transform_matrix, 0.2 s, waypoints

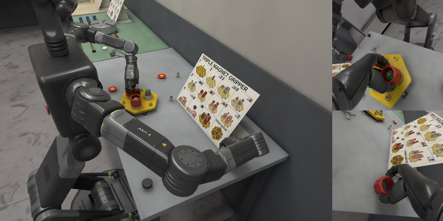R 458 -420 861, 0 0 -100, 36 93 0, 62, tips 15 8 124, 24 85 125, 6 86 126, -10 40 66, -22 39 59. L 310 204 904, 0 0 -100, 51 86 0, 54, tips 14 -11 124, 24 -80 125, 6 -81 125, -10 -43 56, -22 -42 51. Base. Camera -58 -759 1597, 41 65 -65, 85 -53 0
right matrix: -0.933 0.360 -0.001 0.458 0.360 0.933 0.001 -0.420 0.001 0.000 -1.000 0.861; gripper: 0.062; thumb: 0.015 0.008 0.124; index: 0.024 0.085 0.125; middle: 0.006 0.086 0.126; ring: -0.010 0.040 0.066; little: -0.022 0.039 0.059
left matrix: -0.861 0.509 0.004 0.310 0.509 0.861 -0.002 0.204 -0.004 0.001 -1.000 0.904; gripper: 0.054; thumb: 0.014 -0.011 0.124; index: 0.024 -0.080 0.125; middle: 0.006 -0.081 0.125; ring: -0.010 -0.043 0.056; little: -0.022 -0.042 0.051
base: 0.000 0.000 0.000

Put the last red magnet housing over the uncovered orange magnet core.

right matrix: -0.933 0.360 -0.001 0.458 0.360 0.933 0.000 -0.420 0.001 0.000 -1.000 0.861; gripper: 0.040; thumb: 0.015 0.019 0.124; index: 0.024 0.073 0.125; middle: 0.006 0.074 0.126; little: -0.021 0.039 0.059
left matrix: -0.861 0.509 0.005 0.310 0.509 0.861 -0.001 0.205 -0.005 0.001 -1.000 0.904; gripper: 0.056; index: 0.024 -0.081 0.125; middle: 0.006 -0.082 0.125; little: -0.021 -0.041 0.051
